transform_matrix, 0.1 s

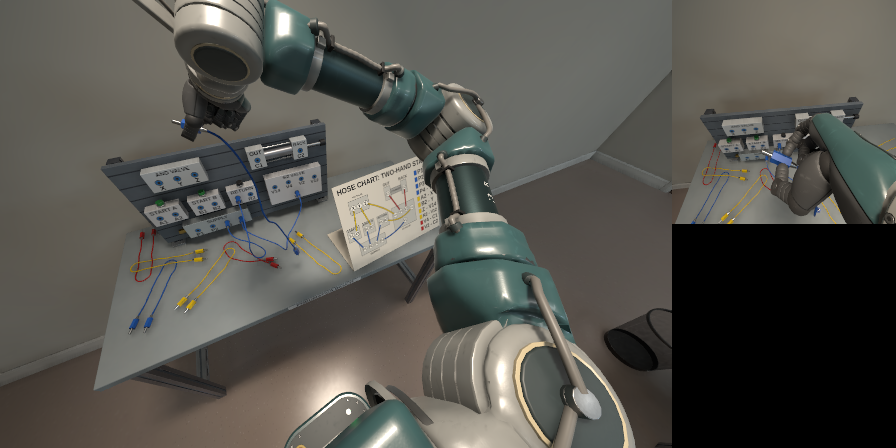R 548 -46 1274, 31 52 -80, 86 -52 -1, 3, tips 18 34 106, 18 58 107, 7 45 63, -10 43 56, -22 42 51. Base. Head -33 48. Camera 119 -44 1450, 56 -37 -74, -55 -84 0
matrix: 0.416 0.855 0.309 0.548 0.680 -0.518 0.519 -0.046 0.604 -0.006 -0.797 1.274; gripper: 0.003; thumb: 0.018 0.034 0.106; index: 0.018 0.058 0.107; middle: 0.007 0.045 0.063; ring: -0.010 0.043 0.056; little: -0.022 0.042 0.051
base: 0.000 0.000 0.000
head: -0.577 0.836

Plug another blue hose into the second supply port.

matrix: 0.416 0.856 0.308 0.548 0.680 -0.518 0.519 -0.047 0.604 -0.006 -0.797 1.275; gripper: 0.000; thumb: 0.018 0.037 0.104; index: 0.019 0.054 0.105; ring: -0.011 0.042 0.056; little: -0.021 0.041 0.051
base: -0.004 0.020 -0.009
